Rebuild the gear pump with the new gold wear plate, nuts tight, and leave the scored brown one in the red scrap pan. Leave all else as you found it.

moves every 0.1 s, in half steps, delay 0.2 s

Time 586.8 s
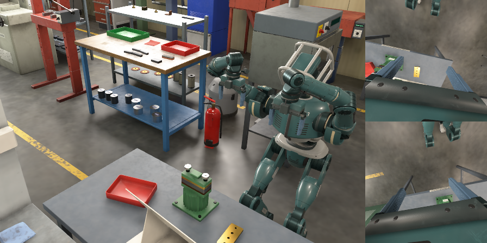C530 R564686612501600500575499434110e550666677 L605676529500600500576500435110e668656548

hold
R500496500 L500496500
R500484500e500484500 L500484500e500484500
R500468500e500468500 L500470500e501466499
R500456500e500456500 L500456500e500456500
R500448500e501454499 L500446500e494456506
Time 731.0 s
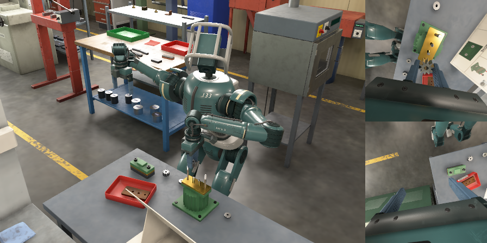C530 R429681634501600500575499433110e425661701 L514719525500600500448500415033e587673514

L502536499e502508499
L501520502
L500510500
hold
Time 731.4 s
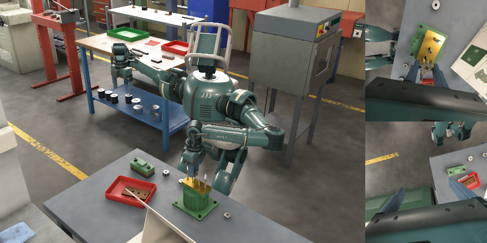C530 R429681634501600500575499433110e425661701 L515729524500600500448500415033e589677514

hold
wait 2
L500506500
L500516500
L500522500
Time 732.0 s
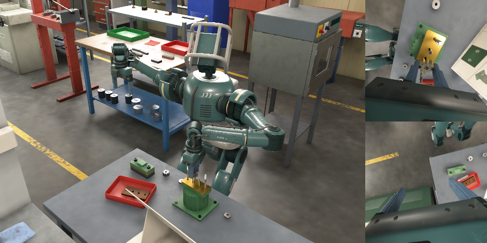C530 R429681634501600500575499433110e425661701 L515729524500600500448500415033e589677514

L500524500
L500528500
L500530500
L500526500
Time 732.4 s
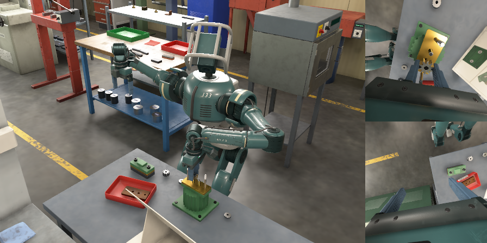C530 R429681634501600500575499433110e425661701 L515733524500600500448500415033e589679514

L500520500
L500512500
hold
hold
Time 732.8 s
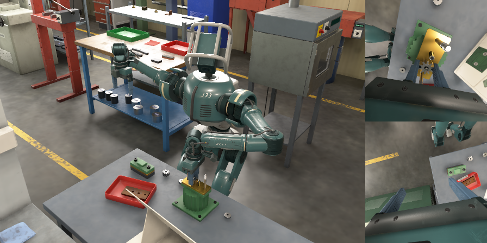C530 R429681634501600500575499433110e425661701 L515739524500600500448500415033e589681513

L500502500500500500515
hold
hold
hold
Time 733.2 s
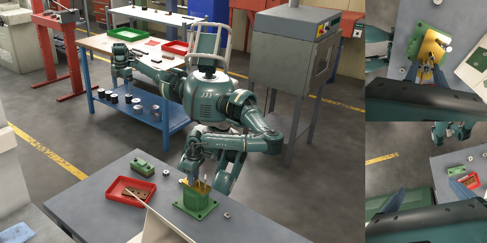C530 R429681634501600500575499433110e425661701 L515739524500600500448499415039e589681513

L500498500
L500484500
L500464500
L500438500
